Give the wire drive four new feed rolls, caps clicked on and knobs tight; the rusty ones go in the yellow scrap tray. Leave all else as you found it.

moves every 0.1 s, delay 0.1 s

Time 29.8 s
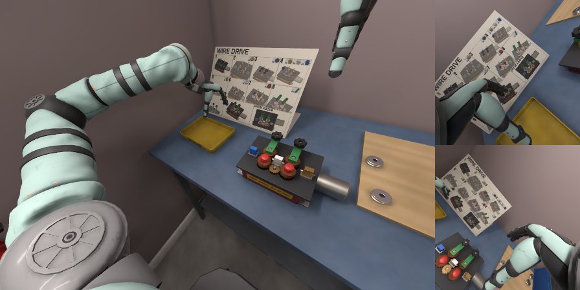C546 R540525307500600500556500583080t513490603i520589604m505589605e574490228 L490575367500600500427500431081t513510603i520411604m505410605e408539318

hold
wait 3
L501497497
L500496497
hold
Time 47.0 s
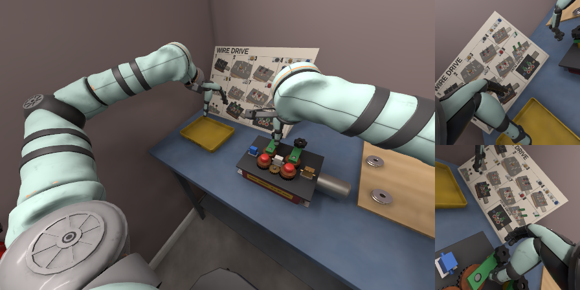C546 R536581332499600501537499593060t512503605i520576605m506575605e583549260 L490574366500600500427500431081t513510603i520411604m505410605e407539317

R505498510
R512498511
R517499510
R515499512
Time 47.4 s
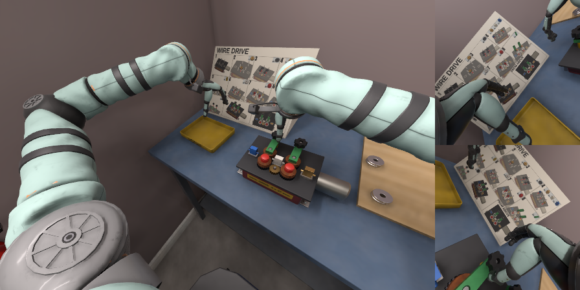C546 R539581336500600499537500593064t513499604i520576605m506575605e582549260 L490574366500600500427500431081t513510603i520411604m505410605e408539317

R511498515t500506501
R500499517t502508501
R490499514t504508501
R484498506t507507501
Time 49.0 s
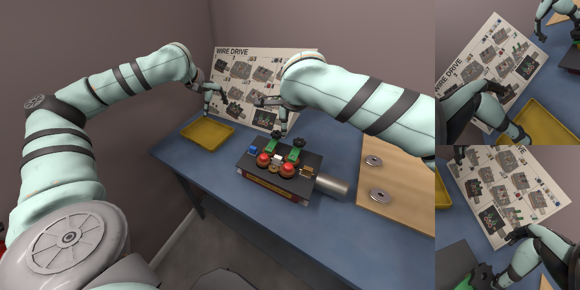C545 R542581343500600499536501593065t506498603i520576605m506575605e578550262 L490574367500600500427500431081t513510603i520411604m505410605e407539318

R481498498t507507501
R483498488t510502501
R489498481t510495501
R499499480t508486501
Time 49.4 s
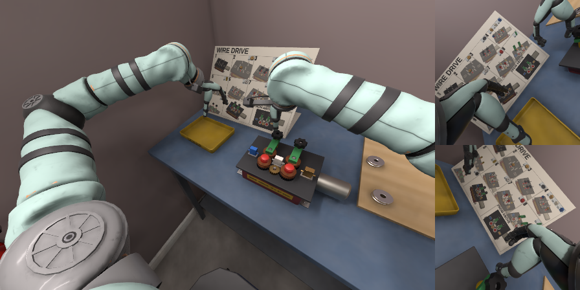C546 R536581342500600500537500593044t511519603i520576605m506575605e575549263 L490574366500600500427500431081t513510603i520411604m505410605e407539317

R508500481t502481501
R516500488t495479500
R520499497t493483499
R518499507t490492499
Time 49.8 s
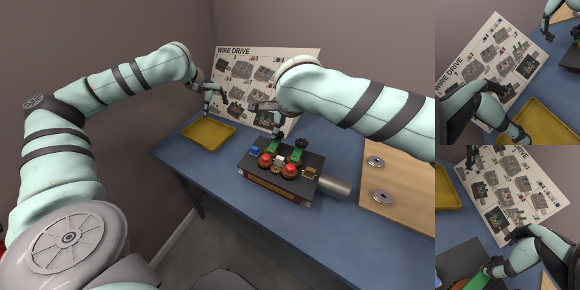C546 R539581337500600500537500593065t524498604i520576605m506575605e581550261 L491574366501600500427500431081t513510603i520411604m505410605e408539318

R510499514t490501500
R499500516t493505500
R490499514t497507501
R483498506t502506501
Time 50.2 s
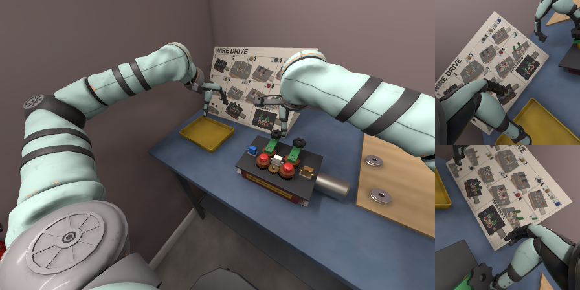C546 R542581343500600499537501593066t506496603i520576605m506575605e578550262 L490574367500600500427500431081t513510603i520411604m505410605e407539318

R481498497t507504501
R484498488t511498501
R489499481t511492500
R499500479t507485500
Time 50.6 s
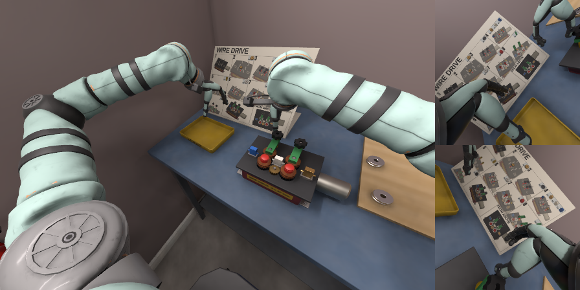C546 R536580342500600499537500593048t513515604i520576605m506575605e575549263 L490574366500600500427500431081t513510603i520411604m505410605e407539317

R509500481t500484499
R516499490t496490499
R518499500t495496500
R514499509t496500500
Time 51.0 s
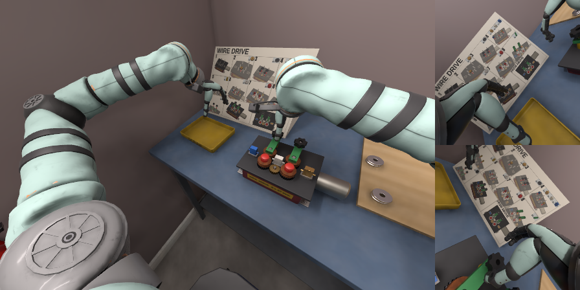C546 R540581337500600500537500593067t516496603i520576605m506575605e581550261 L490574367500600500427500431081t513510603i520411604m505410605e407539318

R507499514t497503501
R497498514t500505501
R490498512t503506501
R484498505t506506501
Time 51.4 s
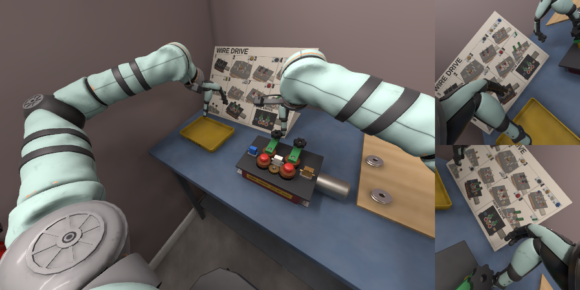C546 R542581343500600499537501593063t506500604i520576605m506575605e578551262 L490574367500600500427500431081t513510603i520411604m505410605e407539317

R481499497t509502500
R485499488t509497500
R491499481t506493500
R500499478t501491500
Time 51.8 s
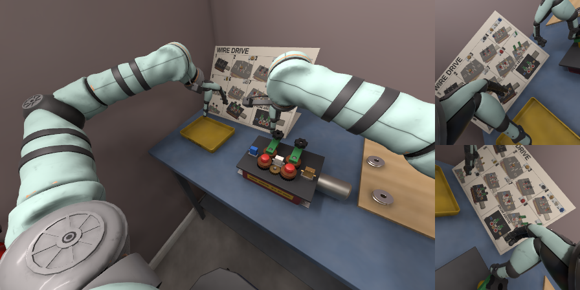C546 R536581341500600500537500593054t517508604i520576605m506575605e575550263 L490574366500600500427500431081t513510603i520411604m505410605e408539317

R507498478t498494500
R504499480t496497499
R497499483t496499500
R495498489t497501500
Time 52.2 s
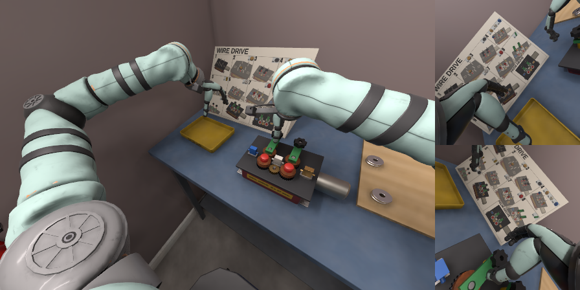C546 R536581333500600500537500593062t516501604i520576605m506575605e581550261 L490574366500600500427500431081t513510603i520411604m505410605e407539318

R497498495
Rt499502500
hold
hold
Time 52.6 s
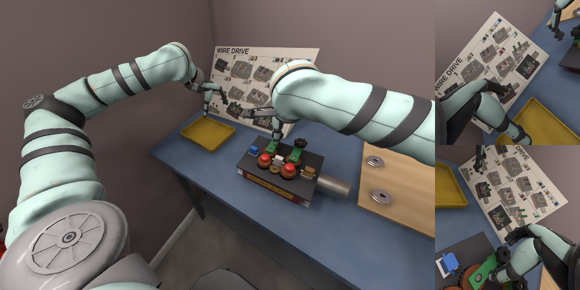C546 R535581332500600500537500593061t513502604i520576605m506575605e582549260 L490574366500600500427500431081t513510603i520411604m505410605e407539317

Rt499506500i500494500m500495500
R501498499
Rt500506500i500494500m500495500
Rt500505500i500495500m500495500
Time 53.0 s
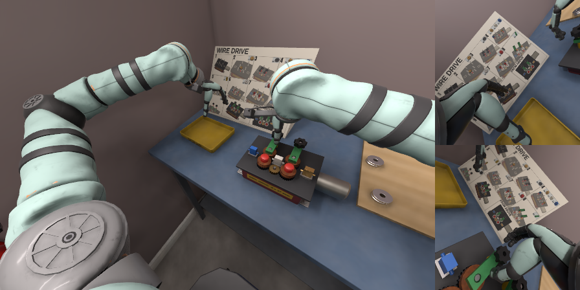C546 R535581332500600500537500593051t513507604i520571605m506571605e582549260 L490574366500600500427500431081t513510603i520411604m505410605e407539317

Rt500505500i500495500m500495500
Rt500505500i500495500m500495500
Rt500504500i500495500m500495500
Rt500504500i500495500m500495500
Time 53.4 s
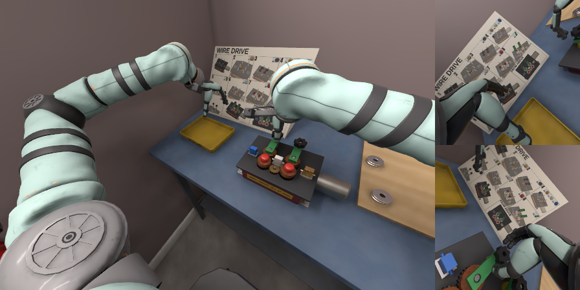C546 R535581332500600500537500593040t513513604i520565605m505566605e582549260 L490574366500600500427500431081t513510603i520411604m505410605e407539317

Rt500504500i500495500m500495500
Rt500504500i500495500m500495500
Rt500504500i500495500m500495500
Rt500504500i500495500m500495500
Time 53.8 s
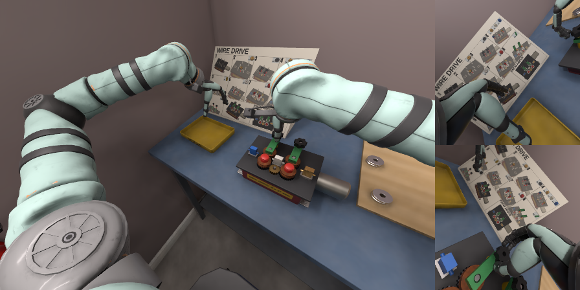C546 R535581332500600500537500593030t513517604i520559605m505559605e582549260 L490574366500600500427500431081t513510603i520411604m505410605e407539317

Rt500501500i500495500m500495500
Rt500499500i500495500m500495500
R500499499500488500500t500505499i499498499m500498499
R499499498500466501500t501514497i499496498m500496497
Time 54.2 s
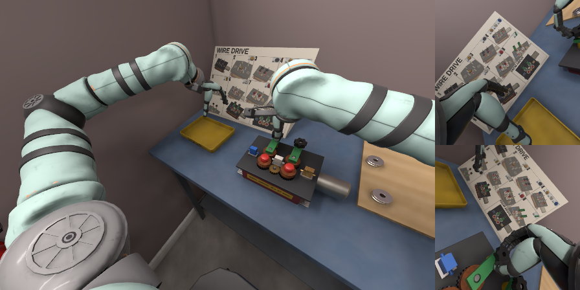C546 R535581332500600500534500594026t513517605i521555606m505555606e582549260 L490574366500600500427500431081t513510603i520411604m505410605e407539317

R500499497500451501500t502522494i499493497m499493496
R501499498500446500500m499491496
R501498499501445500500i499491498m499490497
R500499499500445501500
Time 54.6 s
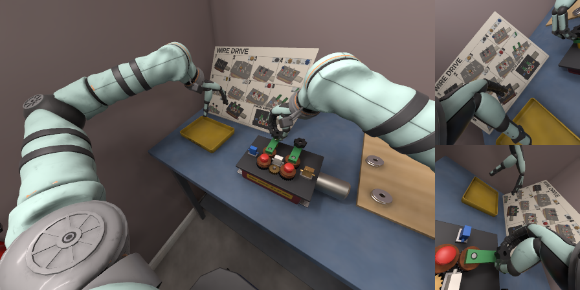C546 R535581332501600499463501593022t513521604i521555605m505556605e588559257 L490574366500600500427500431081t513510603i520411604m505410605e407539318

R500497499500458501500i498490497
R500495499501480501500m500490496
R501492499
R501489498500499500500
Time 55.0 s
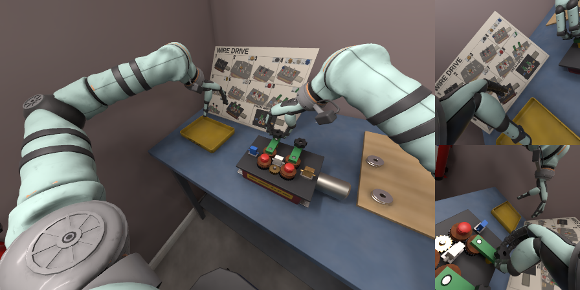C546 R535580332500600500423500564022t514520604i520555605m504555605e585563258 L490574366500600500427500431081t513510603i520411604m505410605e407539317

R500490498
hold
hold
R500498498
hold
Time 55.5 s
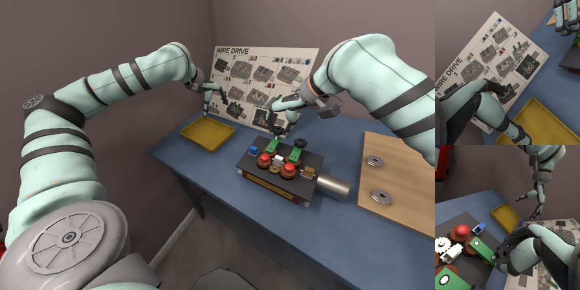C546 R535577332500600500423500564022t513520604i520555605m505555605e585561258 L490574366500600500427500431081t513510603i520411604m505410605e407539317

R499496497t500519494
R497493496
R491492493500499500500
R482493489
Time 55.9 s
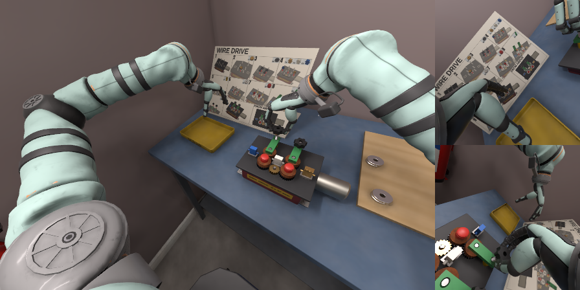C546 R534576331500600500423500564022t512520604i520555605m505555605e585560258 L490574366500600500427500431081t513510603i520411604m505410605e407539317

R474495485500498500500
R468498481
R465503479500499500500
R465506479500498501500
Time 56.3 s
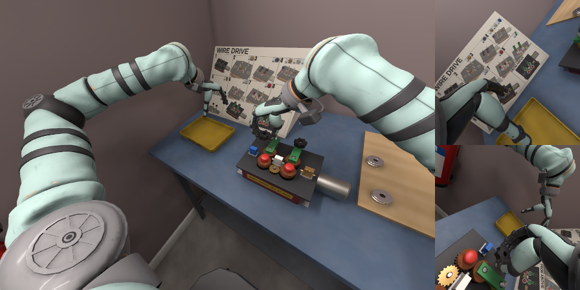C546 R522575325501600500422500562022t512520604i520555605m505555605e583559259 L490574366500600500427500431081t513510603i520411604m505410605e407539317

R470509482
R478512486500499500500
R487515490500499500500
R494518495
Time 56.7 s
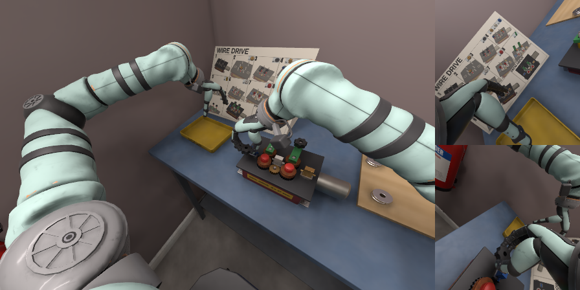C546 R510580318501600500420500560022t512520604i520555605m505555605e581562261 L490574366500600500427500431081t513510603i520411604m505410605e407539317

R499518498
R501515499e498516498
R501511499
R500507498
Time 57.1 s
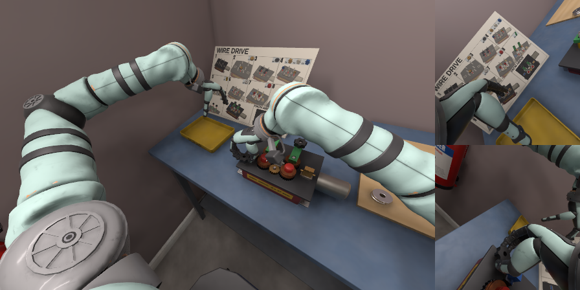C546 R509588318500600500420500560022t512520604i520555605m504555605e580568260 L490574366500600500427500431081t513510603i520411604m505410605e407539317

R500504498
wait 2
Rt501514496i499493498m500493497
Rt500505499i500498499m500497499
Rt500499500i500501500m500501500
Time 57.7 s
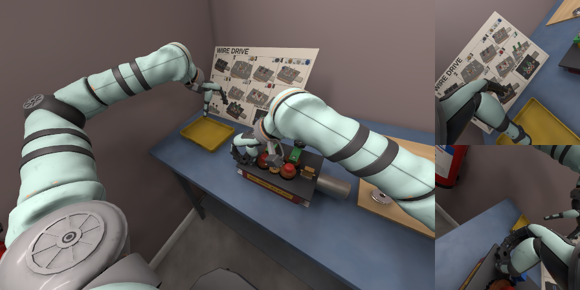C546 R509590318500600500420500560022t512520604i520555605m504555605e580570259 L490574367500600500427500431081t513510603i520411604m505410605e407539318

Rt500499500m500501500
Rt500499500i500502500m500502500
Rt500498500i500503500m500502500
Rt500495500i500507500m500507500
Rt501492500i500510500m500510500
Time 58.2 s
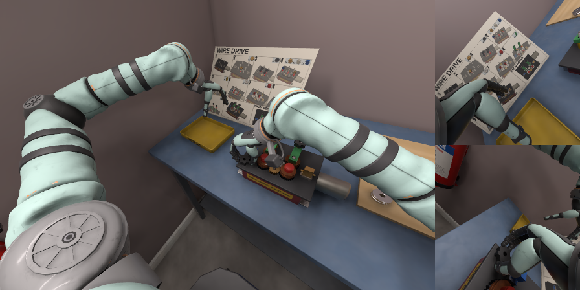C546 R509590318500600500420500560027t512517604i521557605m504558605e580570259 L490574366500600500427500431081t513510603i520411604m505410605e407539318

Rt501495500m501508500
Ri499505500
hold
hold
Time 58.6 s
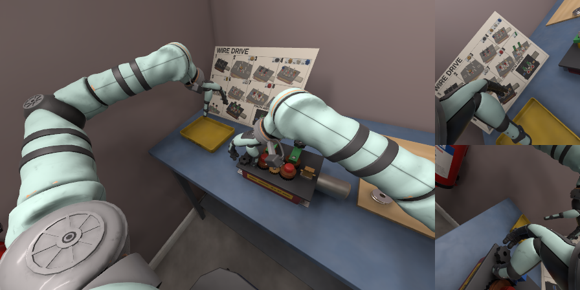C546 R509590318500600500420500560042t512511604i521566605m505567605e580570259 L490574366500600500427500431081t513510603i520411604m505410605e407539317

hold
R500495498
R500492498
R500488499
R501485499
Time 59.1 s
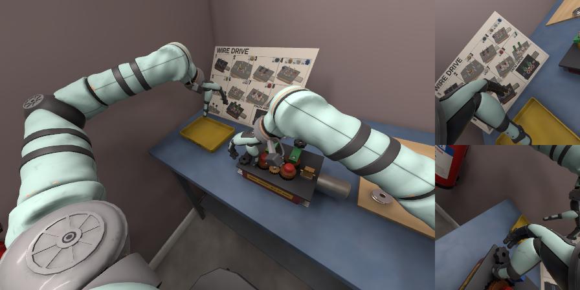C546 R509589318500600500420500560043t513511604i520567605m505567605e580569260 L490574366500600500427500431081t513510603i520411604m505410605e407539317

R501482498
R501480498500502500500
R506481500500510500500
R513483500500520500500
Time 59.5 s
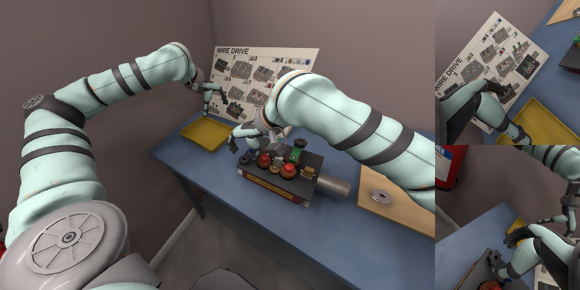C546 R509582318500600500421500561043t513511604i520567605m505567605e580564260 L490574366500600500427500431081t513510603i520411604m505410605e407539317

R521486500500530500500
R528489502500538500500e515480492
R530491502500541500500
R531492502500542500500
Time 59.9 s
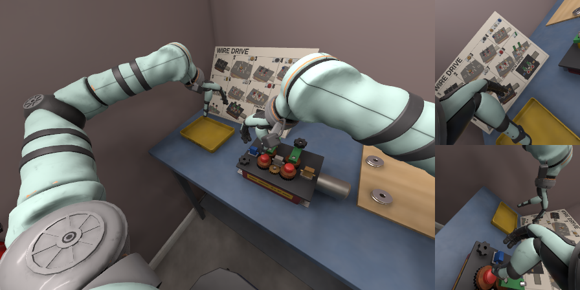C546 R518576319500600500454500589043t513511604i520567605m505567605e586555258 L490574367500600500427500431081t513510603i520411604m505410605e407539318

R531494502500542500500
R531495502500542500500
R532497502500541499500
R532499502500542499500
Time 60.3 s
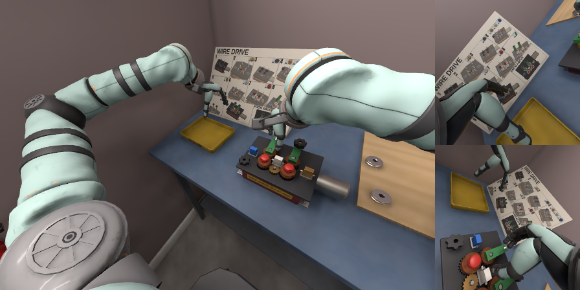C546 R532574320499600500517500599043t513511604i520567605m505567605e589542255 L490574367500600500427500431081t513510603i520411604m505410605e407539318

R530500502500541500500
R526502502500539500500e485481503
R519505501500531499500e485489505
R512508500500522499500
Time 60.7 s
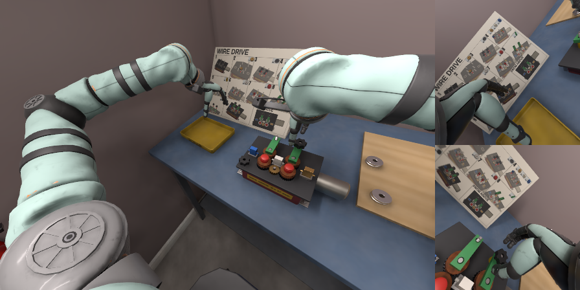C546 R545575322499600500571501570043t513511604i520567605m505567605e585531255 L490574367500600500427500431081t513510603i520411604m505410605e407539318

R506510499500511499500
R502511498500503500500
R500510498
R500506498
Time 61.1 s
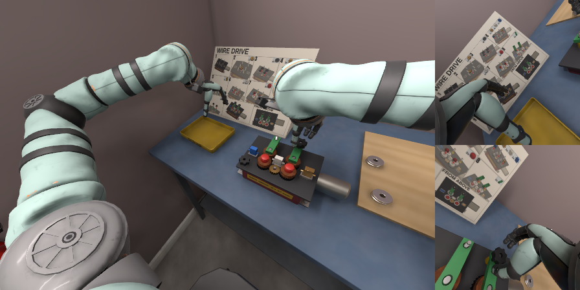C546 R548580322500600501584500554043t513511604i520567605m505567605e582530256 L490574366500600500427500431081t513510603i520411604m505410605e407539317

R500502499
hold
hold
hold
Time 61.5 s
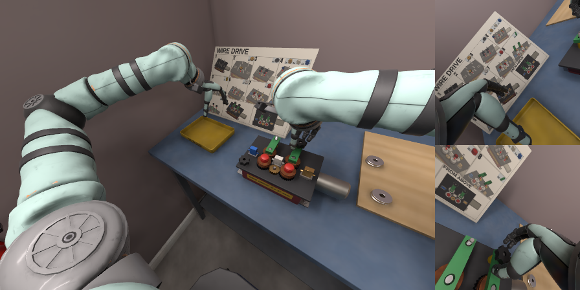C546 R548582322500600500584500555043t513511604i520567605m505567605e582531256 L490574367500600500427500431081t513510603i520411604m505410605e407539317

hold
R501499498t500506501i500495501m500494500
Rt500512501i500489501m500489500
Rt500512500i500488500m500488500
Rt500503499i500498499m500498499
Rt501511497i500496498m500496498
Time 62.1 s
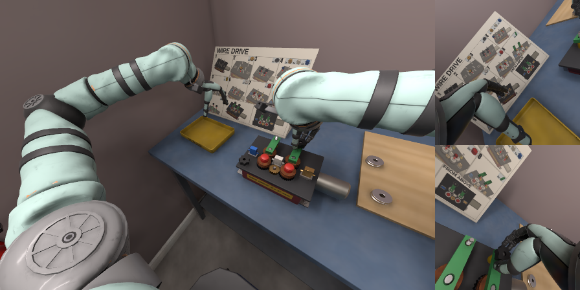C546 R548582322500600500584500555026t513519605i520558606m505558605e582531256 L490574367500600500427500431081t513510603i520411604m505410605e407539318

Rt502522493i499491497m499491496
Rt503529489i499487496m499487495
Rt503527490
R501498499500490500500t503528489i498487496m500488495
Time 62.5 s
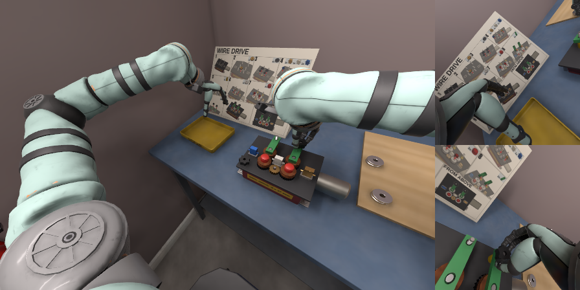C546 R548582322500600500584500555022t512522604i520556604m505556604e582531256 L490574367500600500427500431081t513510603i520411604m505410605e408539318

R501499499499470500500
R501499499499457500500
R501499499500454500500
R501499499501453500500
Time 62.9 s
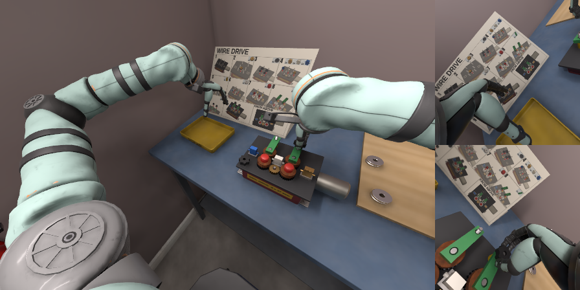C546 R548582322500600499550501587021t513522604i520556604m505556604e591539253 L490574367500600500427500431081t513510603i520411604m505410605e407539318

R500499499501453500500
R500499499500453501500
R500499499500453501500e508531493
R500498499501464501500
